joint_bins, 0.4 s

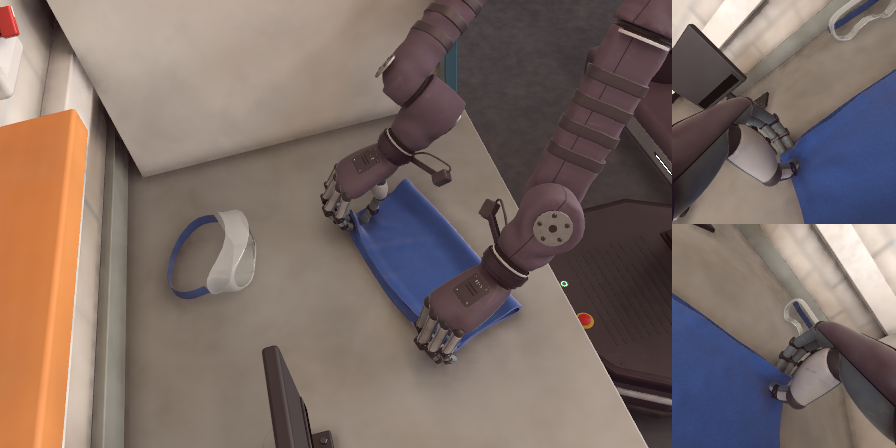R joints -27 59 -6 62 120 -31 -131, 759 99 23, 21 -12 -97, 96 20 19, 16, tips 16 27 140, 21 57 141, 4 57 140, -13 58 136, -27 60 121. L joints -30 41 -53 110 -38 -14 46, 684 364 24, 17 3 -99, -96 -21 -17, 16, tips 16 -25 140, 21 -56 141, 4 -56 141, -12 -56 136, -27 -58 121. Torso joints 506. Camera 821 816 865, -2 -65 -76, -97 20 -14

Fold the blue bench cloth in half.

96 125 86 153 81 159 212 35 128 128 128 128 128 128 128 128 128 128 128 128 128 128 128 108 152 102 143 175 81 107 36 128 128 128 128 128 128 128 128 128 128 128 128 128 128 128 128
